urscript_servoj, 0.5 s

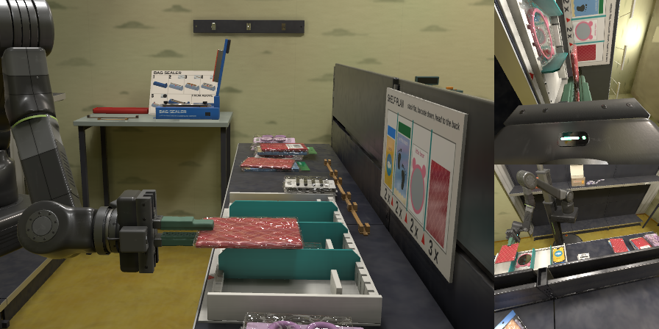R joints 118 67 78 -56 -69 119, -166 -710 81, 38 -92 0, -1 0 100, 8. Torso joints 479. Base. Camera -819 -1061 342, 89 39 -22, 40 -92 0
servoj([2.0629, 1.1637, 1.3528, -0.9820, -1.1968, 2.0807])
rq_move(236)
set_torso([0.479])
set_base([0.000, 0.000, 0.0000])

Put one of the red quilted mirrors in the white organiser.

servoj([2.1121, 1.2462, 1.2137, -1.0415, -1.1920, 2.1473])
rq_move(241)
